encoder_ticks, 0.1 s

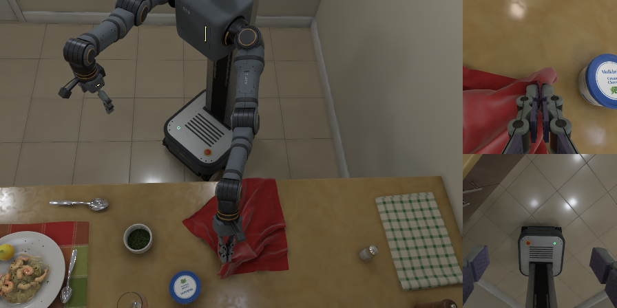R joints 106 -23 10 7 -115 25, 607 27 231, 0 0 -100, 0 -100 0, 106. L joints 64 38 46 7 -76 36, 670 651 98, 46 44 -77, 85 -48 23, 2. Torso joints 634. Camera 918 759 1295, -39 -24 -89, -66 75 8
3256,1787,2167,2126,738,2332,106,2778,2479,2576,2127,1181,2461,2,634

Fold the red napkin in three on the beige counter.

3254,1787,2171,2125,736,2333,106,2757,2470,2547,2144,1258,2455,5,634
